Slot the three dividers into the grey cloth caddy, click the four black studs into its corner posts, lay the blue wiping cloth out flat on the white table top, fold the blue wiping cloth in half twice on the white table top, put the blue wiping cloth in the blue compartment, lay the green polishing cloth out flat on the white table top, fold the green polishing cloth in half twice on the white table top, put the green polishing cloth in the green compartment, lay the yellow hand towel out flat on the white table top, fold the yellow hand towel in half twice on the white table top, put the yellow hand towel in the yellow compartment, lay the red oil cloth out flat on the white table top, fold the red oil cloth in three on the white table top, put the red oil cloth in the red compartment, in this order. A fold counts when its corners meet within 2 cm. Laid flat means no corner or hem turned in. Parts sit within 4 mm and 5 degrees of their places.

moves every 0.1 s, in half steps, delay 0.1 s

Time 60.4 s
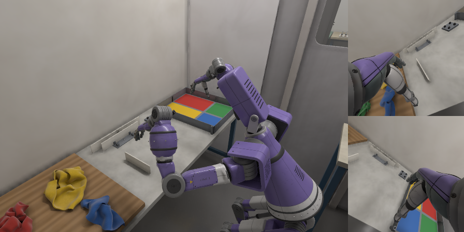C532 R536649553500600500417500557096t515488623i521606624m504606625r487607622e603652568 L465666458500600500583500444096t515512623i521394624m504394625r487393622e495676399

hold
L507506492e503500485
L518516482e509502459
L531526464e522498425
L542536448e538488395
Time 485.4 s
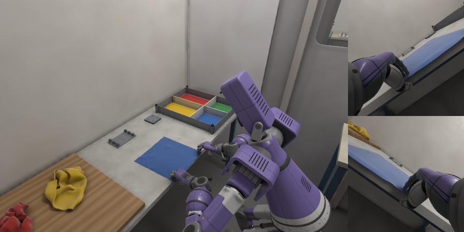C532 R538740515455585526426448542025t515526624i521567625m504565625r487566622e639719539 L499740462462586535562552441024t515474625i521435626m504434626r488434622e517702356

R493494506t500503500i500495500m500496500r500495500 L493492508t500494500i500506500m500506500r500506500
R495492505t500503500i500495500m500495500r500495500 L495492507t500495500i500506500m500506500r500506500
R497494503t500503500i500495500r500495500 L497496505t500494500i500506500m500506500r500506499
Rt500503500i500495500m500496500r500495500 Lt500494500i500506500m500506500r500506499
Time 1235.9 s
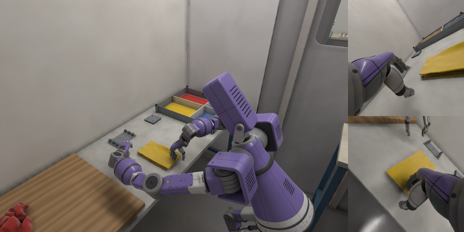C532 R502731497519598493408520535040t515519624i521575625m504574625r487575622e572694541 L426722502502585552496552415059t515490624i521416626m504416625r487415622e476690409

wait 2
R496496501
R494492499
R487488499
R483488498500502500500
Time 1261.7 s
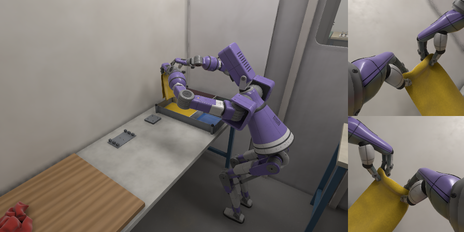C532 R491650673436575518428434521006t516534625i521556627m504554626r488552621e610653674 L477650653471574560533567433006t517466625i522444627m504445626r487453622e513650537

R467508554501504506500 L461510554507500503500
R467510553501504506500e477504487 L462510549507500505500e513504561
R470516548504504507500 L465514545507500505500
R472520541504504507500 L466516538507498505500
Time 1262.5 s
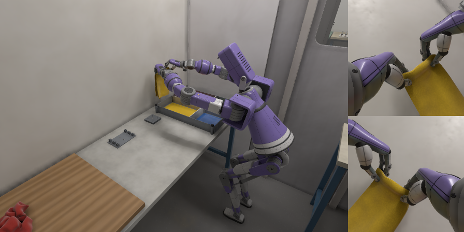C532 R478657691430568524436426522006t516534625i521556627m504555626r488552621e600660669 L463657672468568566530574439006t517465625i522443627m504445626r487453622e518656560

R495532503 L495532503
R498530502 L498530498
R500532502 L500530498
R500532500 L500532498
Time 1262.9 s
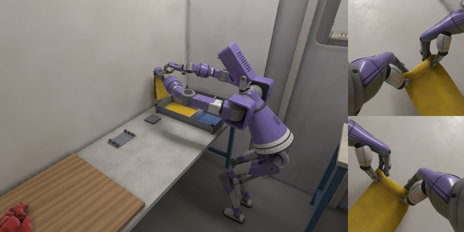C532 R476664692430567525437425522006t516534625i521556627m504555626r488552621e598665668 L461664673466566567530575441006t516465625i522443627m503445626r487453622e518660561

R500530500 L500534498
R502528502 L500530498
R502524502 L502526498
R502518502 L502516498
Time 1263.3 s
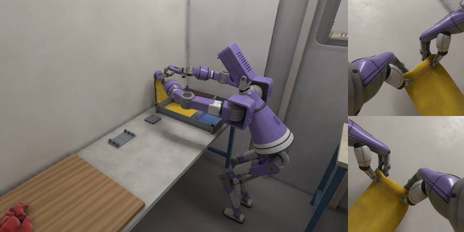C532 R476670692430566525437425522006t516534625i521556627m504555626r488552621e599670669 L461671673466566567530575441006t517465625i522443627m503445626r487453622e517665560

R500510500 L500508498
R500504502
hold
hold
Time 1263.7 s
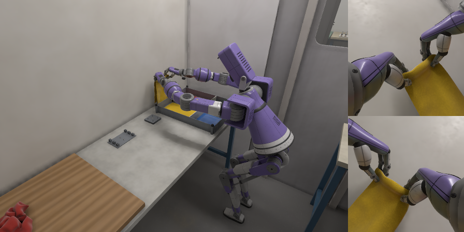C532 R476673692429566525437425522006t516534625i521556627m504555626r488552621e599672669 L461673673466566567530575441006t517465625i522443627m503445626r487453622e517667560

hold
hold
hold
hold
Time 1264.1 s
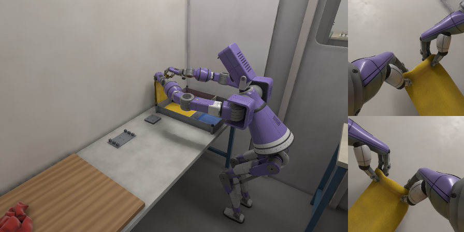C532 R476673692429566525437425522006t516534625i521556627m504555626r488552621e599672669 L461673673466566567530575441006t517465625i522443627m503445626r487453622e517667560

hold
hold
hold
hold
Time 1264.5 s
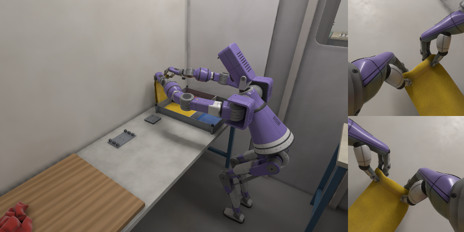C532 R476673692429566525437425522006t516534625i521556627m504555626r488552621e599672669 L461673673466566567530575441006t517465625i522443627m503445626r487453622e517667560

hold
hold
hold
hold
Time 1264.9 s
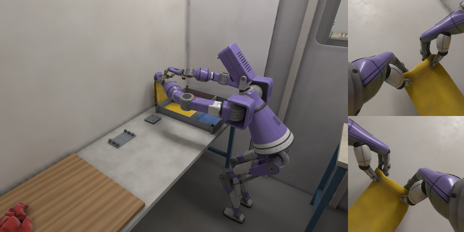C532 R476673692429566525437425522006t516534625i521556627m504555626r488552621e599672669 L461673673466566567530575441006t517465625i522443627m503445626r487453622e517667560

hold
hold
hold
hold
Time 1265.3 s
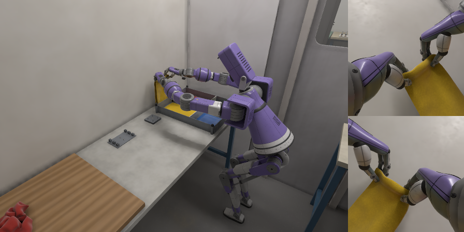C532 R476673692429566525437425522006t516534625i521556627m504555626r488552621e599672669 L461673673466566567530575441006t517465625i522443627m503445626r487453622e517667560

hold
hold
hold
hold
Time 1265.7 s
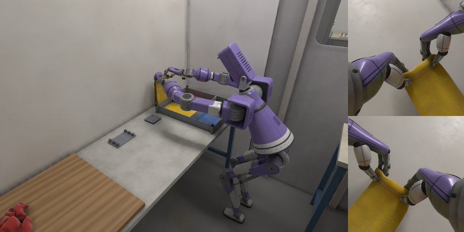C532 R476673692429566525437425522006t516534625i521556627m504555626r488552621e599672669 L461673673466566567530575441006t517465625i522443627m503445626r487453622e517667560

hold
hold
R507502496e510498506 L507502494
R517502492 L514504489498500498500
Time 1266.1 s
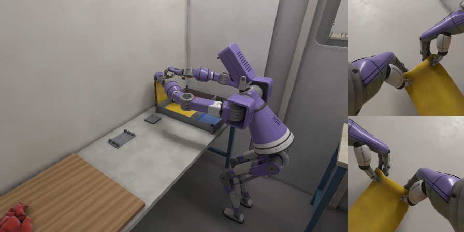C532 R476673692429566525437425522006t516534625i521556627m504555626r488552621e599672669 L461673673466566567530575441006t517465625i522443627m503445626r487453622e517667560

R525506484500500498500 L521506483
R531508481499500496500 L526508480498500498500
R532508478 L529508475498500498500
R534510476499500496500 L533508472496500499500
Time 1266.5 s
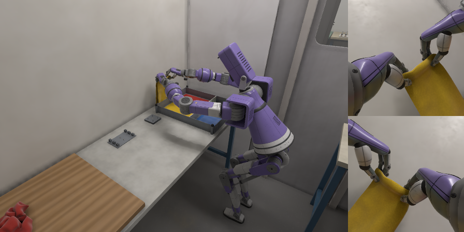C532 R481674689430567525437426522006t516534625i521556627m504555626r488552621e604673672 L466674670467567566530574440006t517465625i522443627m503445626r487453622e515672555

R532512477499500496500 L533512472496502499500
R530514479499498496500 L531512475496502499500e492510465
R530516479497498495500 L532514477495500497500
R532518478496500493500 L532518477493502495500
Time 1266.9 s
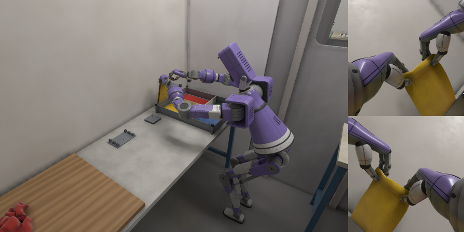C532 R487677684432569524435428522006t516534625i521556627m504555626r488552621e610676675 L473677664468569565531572438006t517465625i522443627m503445626r487453622e513676547

R534520478498500492500e527498512 L532520477493502495500
R534522480498498490500 L531522475491502496500m501507497
R534520480496498491500 L531524475491502496500
R534522478496500491500 L531524475491502496500
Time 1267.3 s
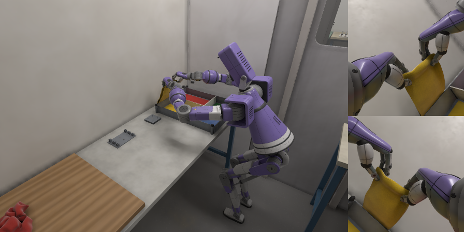C532 R495681679435573522431432523006t517534625i521556627m504554626r488552621e616677678 L480681659470573562532568434006t517465625i522443627m503445626r487453622e512678541

R532520478498500490500 L531522473491500496500
R530520479498498490500 L531524473491500496500
R531520481498498490500 L529522475491502496500
R531520481498500490500 L528522477491502496500
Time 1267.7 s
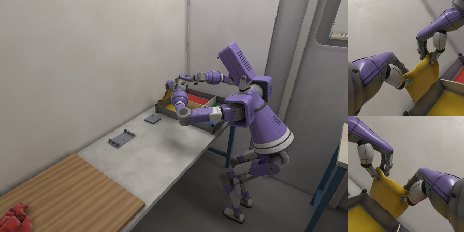C532 R501686674440577520427436524006t517534625i521556627m504554626r488552621e620678679 L487686654472577557534564431006t517465625i522443627m504445626r487453622e512681536

R533522480495500489500 L527524475489502496500
R532522478495500489500 L527526475488502494500
R532524478497500488500e518494506 L527528475488502494500e498494482
R532528478497500488500 L526528478488500494500
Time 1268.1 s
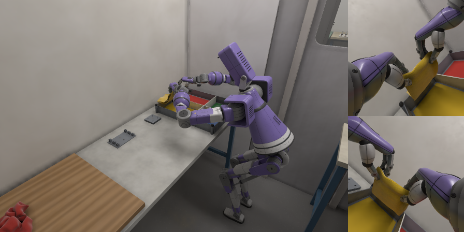C532 R508690668445582517422442525006t517534625i521556627m504554626r488552621e624678681 L493691649476581553534558426006t517466625i522443627m504446626r487453622e512681532

R530528479497500488500 L528524477489500496500
R531530481497498488500 L529524475487502495500t500480493
R531526481495498489500 L529524475488502494500
R531526481495500489500 L532524477489502496500
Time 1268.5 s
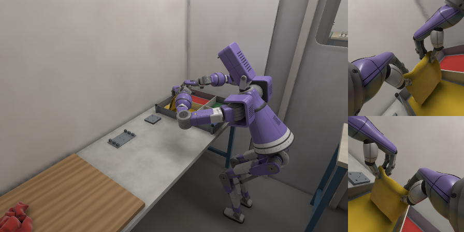C532 R515697663451586515418449525006t517534625i521556627m504554626r488552621e627679681 L500696644479586546536551422006t517466625i522443627m504446626r487453622e512681528

R529526481497500488500 L530524477489500496500
R527526484497500486500 L528524477487500495500
R525526484497498486500 L526526478487502495500
R523526485497498486500e505494503 L524528480487502495500e498492492
